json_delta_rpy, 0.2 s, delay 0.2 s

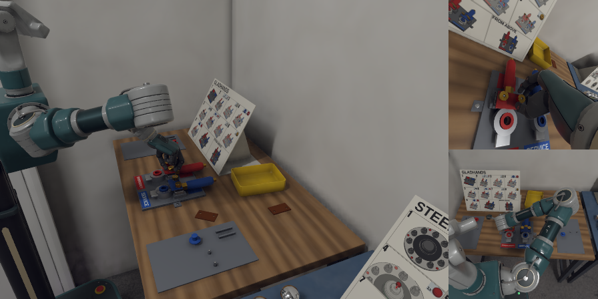R 441 -145 942, 0 -1 -100, 84 -54 1, 21, tips 15 29 124, 24 64 125, 6 65 125, -10 43 56, -22 41 51. Base. Camera 51 -1086 1530, 49 74 -46, 83 -56 -1

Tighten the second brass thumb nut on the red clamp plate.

{"arm": {"position": {"x": -0.7, "y": -1.4, "z": 0.7}, "rotation": {"roll": -0.3, "pitch": 0.2, "yaw": 20.6}, "grip": 0.23, "ring": {"ring_x": 0.0, "ring_y": 0.6, "ring_z": 2.1}, "little": {"little_x": -0.4, "little_y": -1.3, "little_z": 0.8}}}
